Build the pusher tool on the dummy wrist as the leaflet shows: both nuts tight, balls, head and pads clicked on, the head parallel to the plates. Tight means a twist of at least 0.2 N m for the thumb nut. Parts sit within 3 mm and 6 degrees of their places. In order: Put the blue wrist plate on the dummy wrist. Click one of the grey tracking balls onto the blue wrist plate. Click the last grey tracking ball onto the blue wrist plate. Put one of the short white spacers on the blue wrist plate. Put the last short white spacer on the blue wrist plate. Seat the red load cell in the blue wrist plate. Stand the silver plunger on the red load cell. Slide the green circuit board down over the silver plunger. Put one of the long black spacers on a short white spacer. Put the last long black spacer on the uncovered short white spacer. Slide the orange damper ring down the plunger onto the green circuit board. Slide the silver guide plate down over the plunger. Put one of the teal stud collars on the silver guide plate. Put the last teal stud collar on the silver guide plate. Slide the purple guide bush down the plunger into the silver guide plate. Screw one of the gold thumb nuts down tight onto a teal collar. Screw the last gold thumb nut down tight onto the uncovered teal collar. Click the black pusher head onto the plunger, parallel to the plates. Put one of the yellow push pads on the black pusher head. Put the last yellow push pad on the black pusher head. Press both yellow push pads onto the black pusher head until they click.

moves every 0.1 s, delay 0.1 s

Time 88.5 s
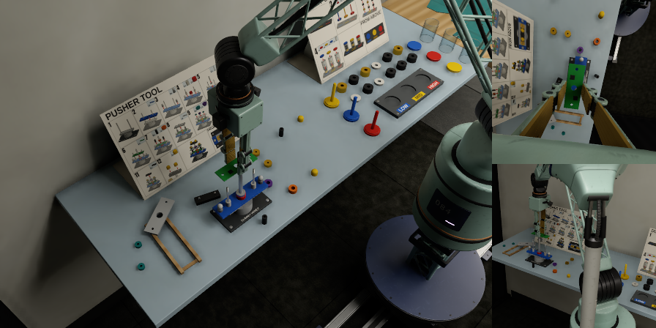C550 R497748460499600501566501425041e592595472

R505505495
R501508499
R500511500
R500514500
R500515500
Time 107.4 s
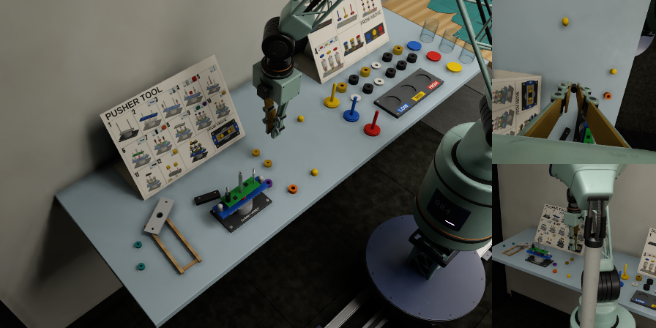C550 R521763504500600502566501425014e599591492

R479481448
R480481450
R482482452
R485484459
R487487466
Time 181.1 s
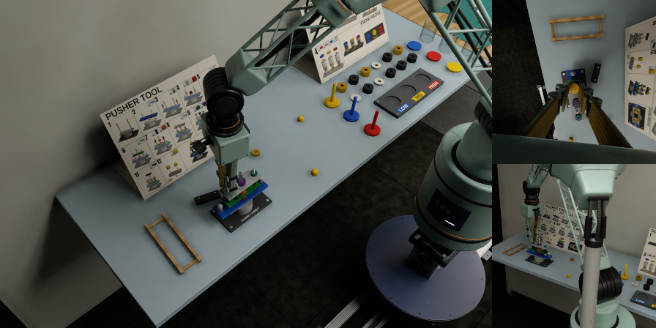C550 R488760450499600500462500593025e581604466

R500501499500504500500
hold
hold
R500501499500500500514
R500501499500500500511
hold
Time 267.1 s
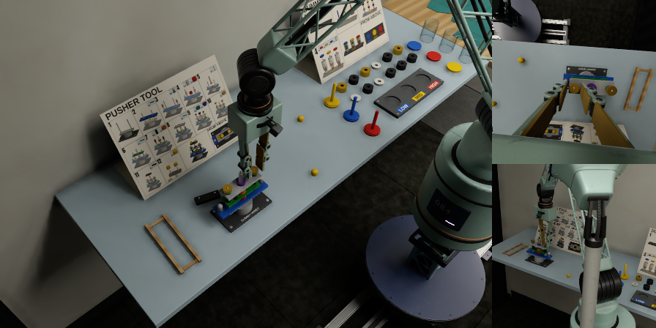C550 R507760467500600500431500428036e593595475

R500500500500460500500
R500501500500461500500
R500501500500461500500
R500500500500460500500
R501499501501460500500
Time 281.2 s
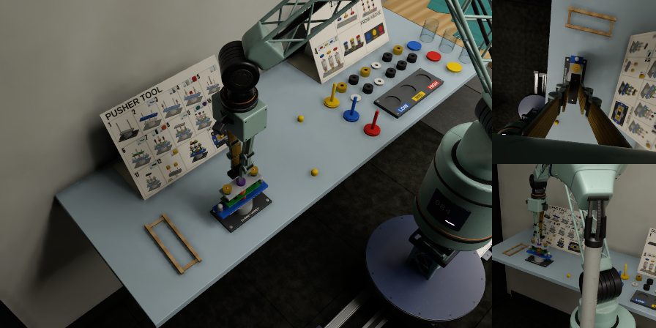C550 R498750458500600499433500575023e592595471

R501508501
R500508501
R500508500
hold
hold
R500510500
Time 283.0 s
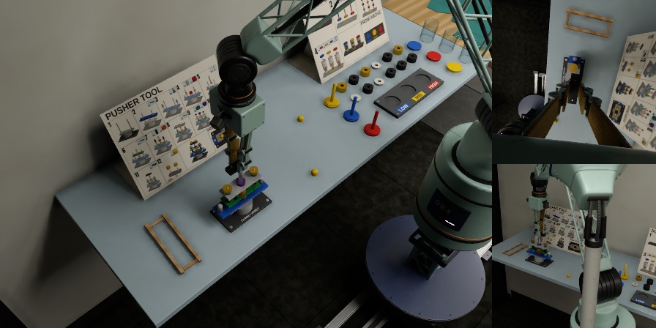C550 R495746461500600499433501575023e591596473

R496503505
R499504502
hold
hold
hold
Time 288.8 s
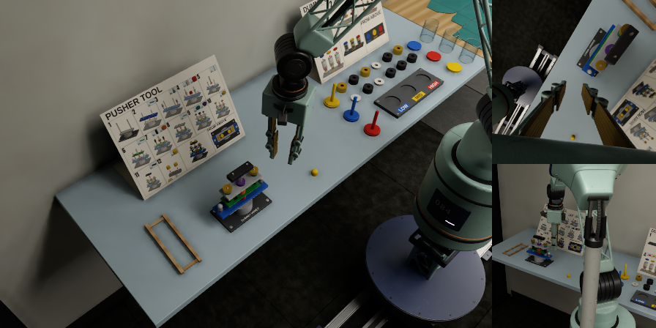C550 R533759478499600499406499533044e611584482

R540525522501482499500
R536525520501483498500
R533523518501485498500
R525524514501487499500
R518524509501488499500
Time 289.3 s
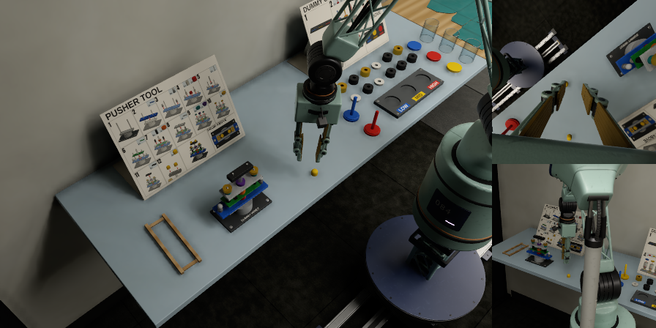C550 R553772489499600499400499502044e609585488

R511523506501491499500
R506519504501493499500
R502514502501495499500
R501508500501497499500
R501504500
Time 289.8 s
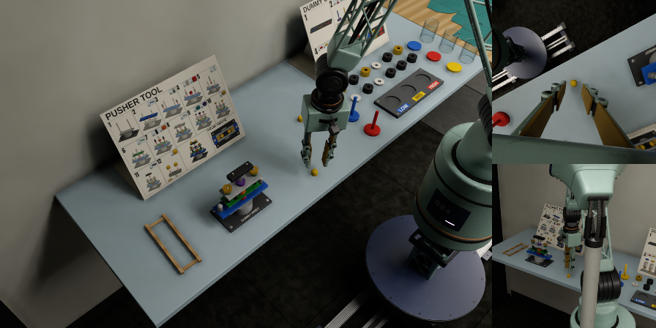C550 R557782492500600499401500488044e602589489

hold
hold
hold
hold
R500508499
R501516499
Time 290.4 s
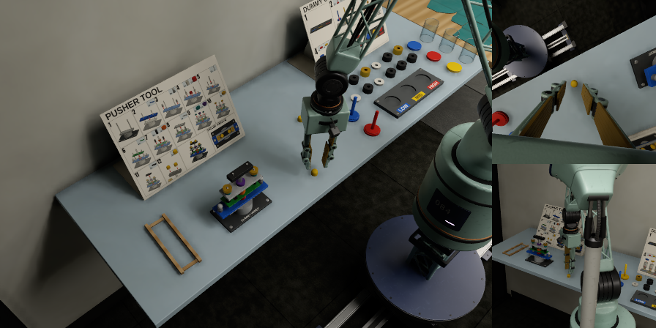C550 R557783492500600500401500487044e600590489

R500521499
R500520499
R500516500
R501510501
R501504501
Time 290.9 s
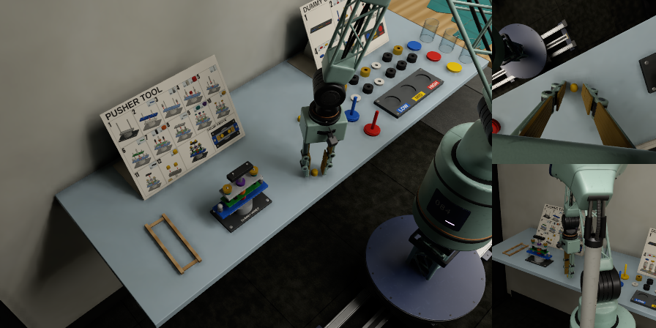C550 R557793491501600500401501487044e591595489

hold
hold
hold
R500500500500500500460
R500500500500500500460
R500500500500500500460
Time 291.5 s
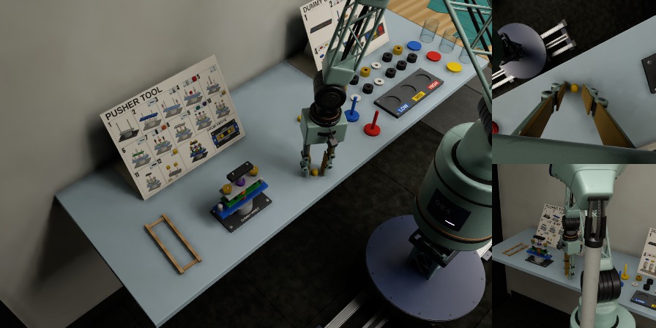C550 R557794491501600500401501487039e591596489

R500500500500500500468
hold
hold
hold
hold
R500492499500499500500
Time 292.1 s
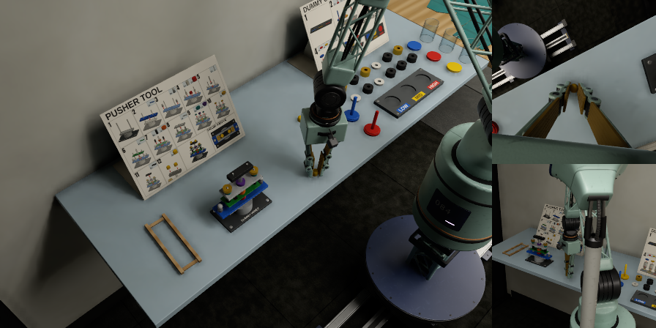C550 R557794491501600500401501487021e591596489

R499483498500498500500
R496469496500496500500
R492460493500493500500
R485455490500492499500
R476458488499492499500
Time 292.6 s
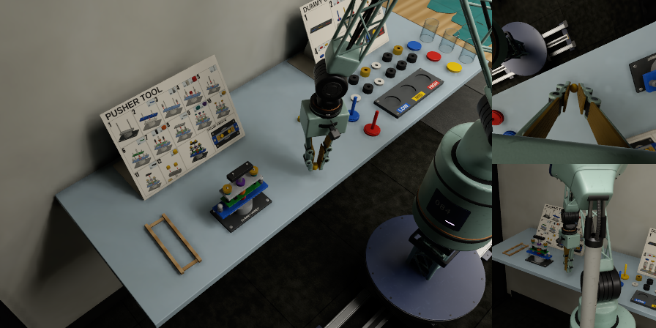C550 R555779489500600500402500479021e606586486

R468466484499491499500
R463471480499491500500
R460474478500491500500
R459473477499491500500
R459473476499491501500
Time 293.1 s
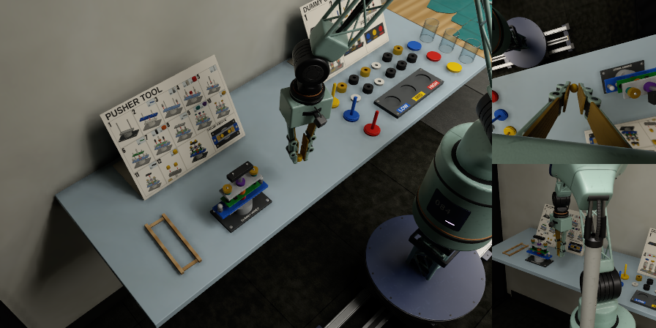C550 R537761479501600501407501464021e610585481

R460473476499492501500
R460474476499492501500
R459475477499491501500
R460477478499491501500
R460479478499491501500
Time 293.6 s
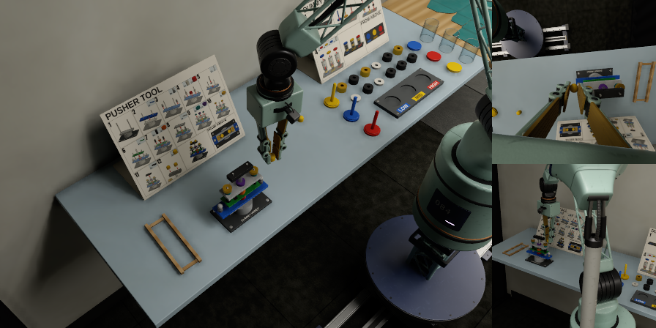C550 R515746467501600501414501449021e605587475

R461479479499492501500
R464481480499492501500
R468491481499493501500
R474503485499494501500
R483514491499496502500
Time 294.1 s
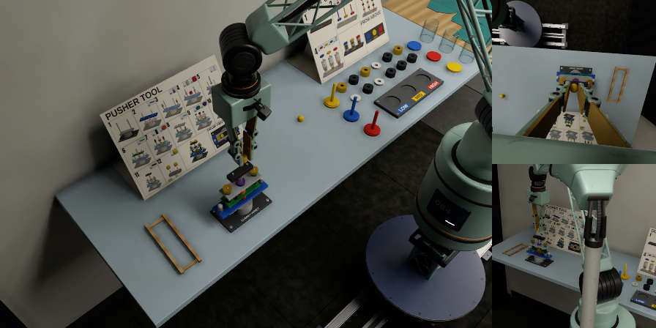C550 R497737456502600500422502437021e595594470

R492517496499497502500
R497514498499497502500
R499509499
hold
R500502500
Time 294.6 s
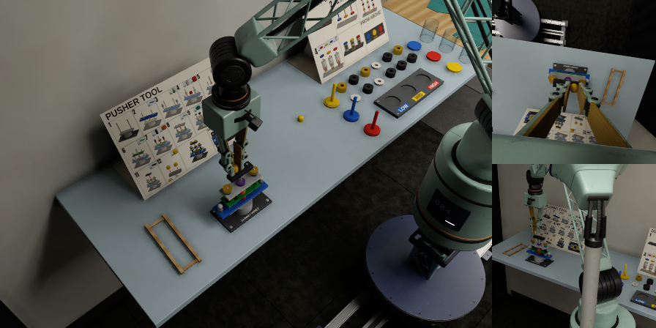C550 R493744454500600500425500433021e592596470

hold
hold
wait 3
R498502500
R497504499
R497506499
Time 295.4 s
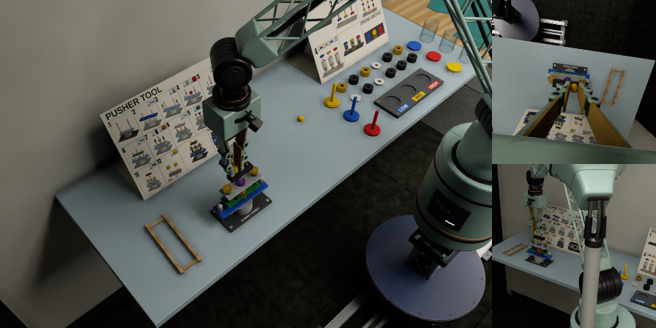C550 R493744454500600500425500433021e591596470

R498507500
R499507501
R499506501
hold
hold
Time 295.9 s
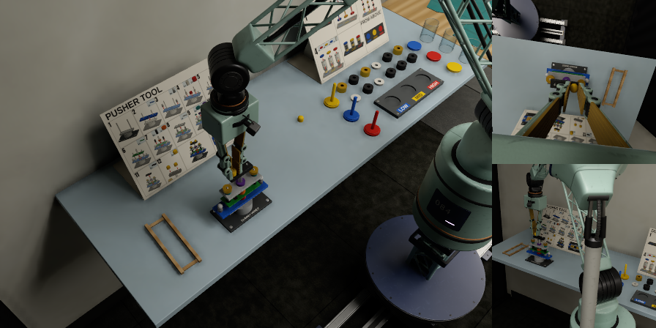C550 R492748454500600499425500433021e589598469

hold
R500500500500500500518
hold
hold
hold
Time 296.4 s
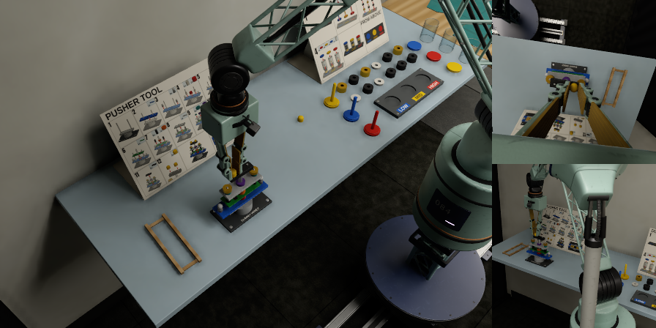C550 R492748454500600500425500433035e589598469

hold
hold
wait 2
R500492500
R502483502
R508475513
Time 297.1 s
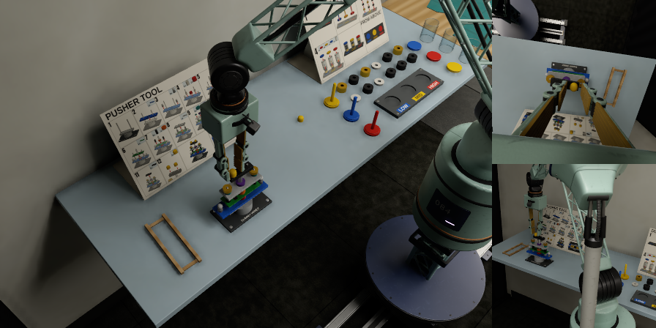C550 R492744455500600500425500433039e591596470

R514476525500500500505
R521490535
R525507540
R524518543
R524520544
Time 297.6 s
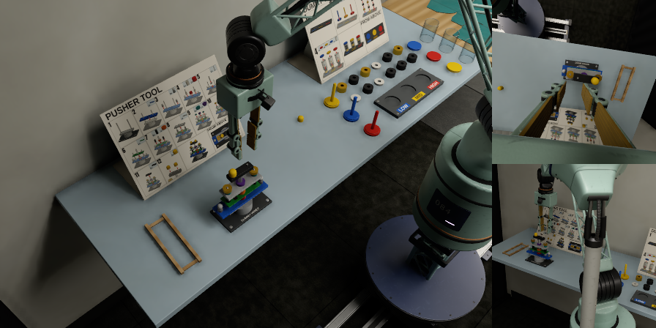C550 R503742473499600499425499433044e600590479

R524520544
R524520545
R525519543
R527520541
R528520542
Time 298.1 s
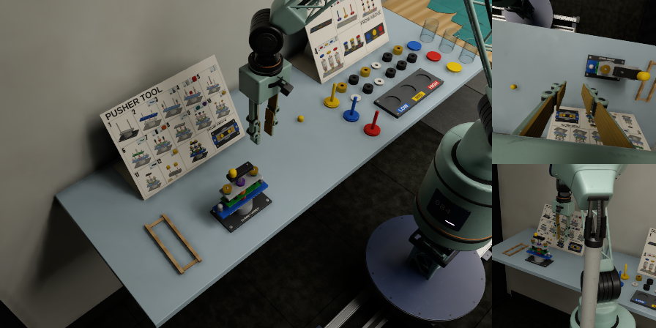C550 R517753496500600498425498433044e603588491

R527520544
R526520544
R525520543
R524519543
R524518543
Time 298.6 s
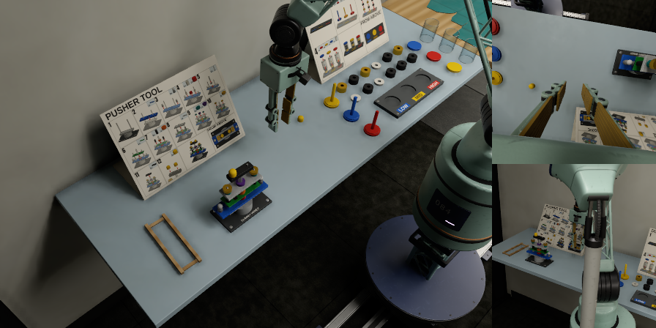C550 R531764520499600498425498433044e605589503

R525519543
R525520542
R525520541
R524519539
R520517535
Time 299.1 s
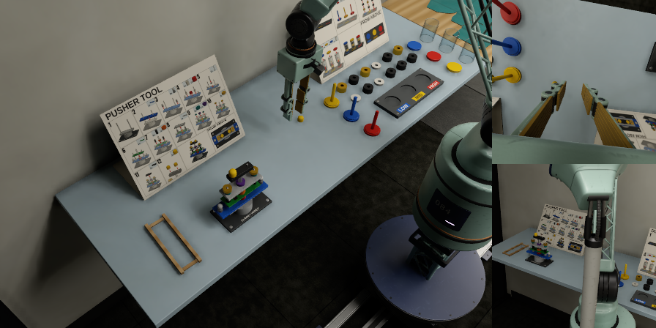C550 R544774542499600498425498433044e605591518

R516515530
R513513523
R509513516
R505511508
R502508503
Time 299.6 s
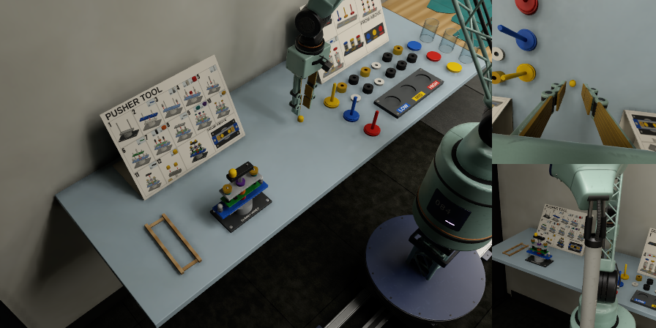C550 R550782553500600498425499433044e603595527

R500504501
hold
hold
hold
hold
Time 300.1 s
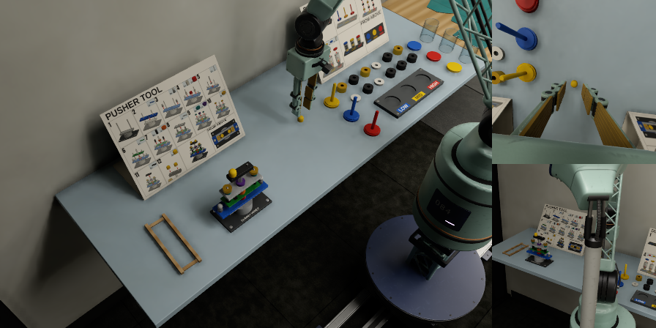C550 R550783553500600499425500433044e602595527

R499508500
R498516500
R498522500
R500521499
R501516500
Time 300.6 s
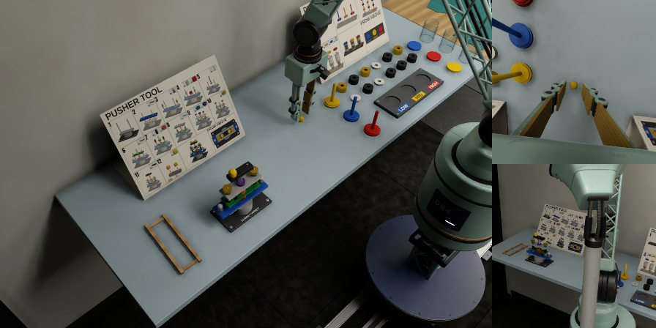C550 R550791553501600499425500433044e596600530

R501510501
R500504501
R500501500
hold
hold
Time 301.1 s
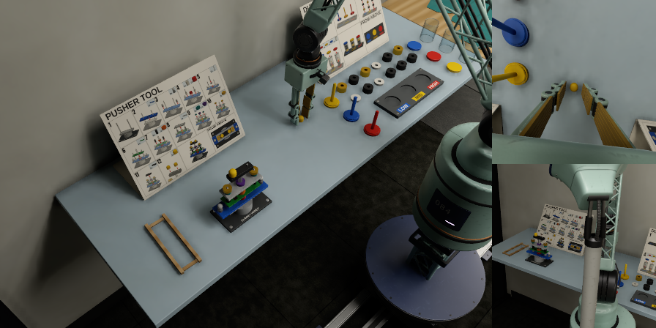C550 R550793554500600500425500433044e594602531

R500500500500500500460
R500500500500500500460
R500500500500500500460
hold
R500500500500500500468
hold
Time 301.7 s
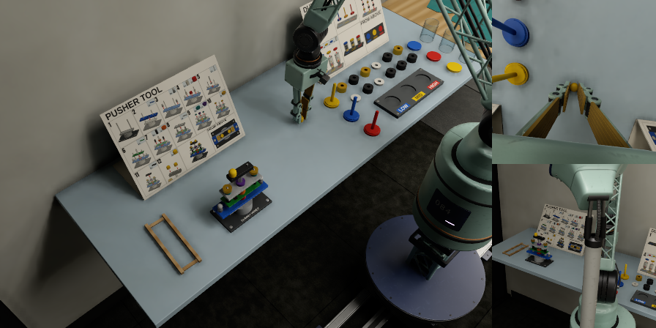C550 R550793554500600500425500433020e594602531

hold
hold
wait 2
R501492500
R500482498
R497468492
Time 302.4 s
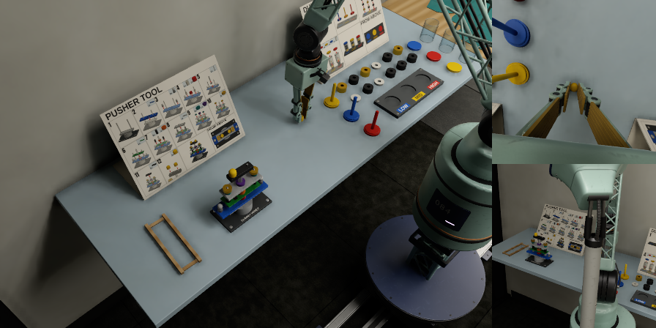C550 R550790553500600500425500434020e597599529

R492461484
R486463472
R479472462
R474479457
R474480456
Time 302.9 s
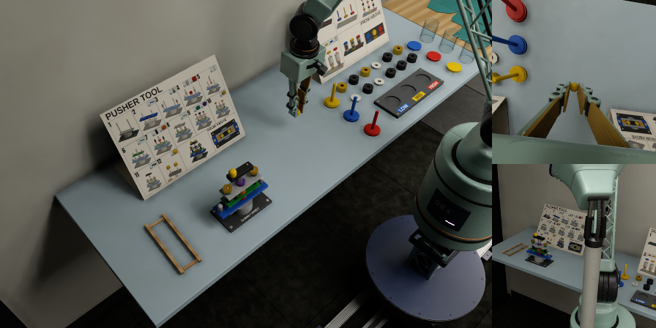C550 R542773538501600501425501434020e604591513

R475480455
R477479454
R477479454
R477479454
R476480453
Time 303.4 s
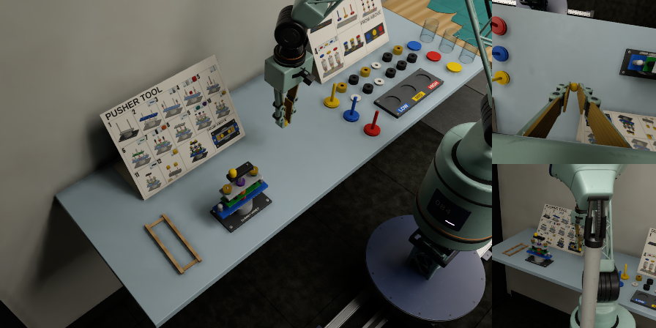C550 R529761514501600502425501434020e605587498

R476481452
R476482454
R477481455
R477481455
R475482454
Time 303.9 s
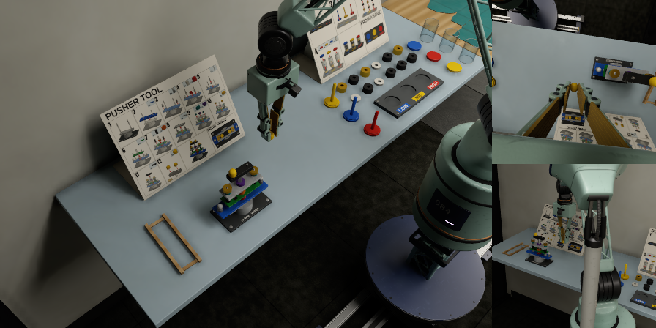C550 R517750490501600501425501434020e605587486

R474484456
R474485459
R478487464
R482489469
R486494474
